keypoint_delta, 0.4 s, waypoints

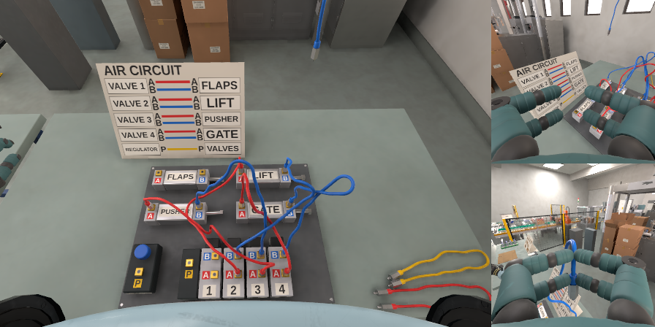R 173 -141 395, -80 6 60, 60 -1 80, 0, tips 19 -7 109, 19 8 109, -19 10 107, -19 -10 108. L -400 314 252, 71 21 67, 68 -1 -73, 26, tips 19 21 109, 19 -21 109, -19 -21 109, -19 21 109. Base. Head 0 57. Camera 1478, 0 84 54, 100 0 0

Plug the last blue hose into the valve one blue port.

R501500501500501500500501500t500509492i500486489m500488491r500512491 L501500501502500497496500503t500501500i500499500m500500500r500500500 B498505500 E499500
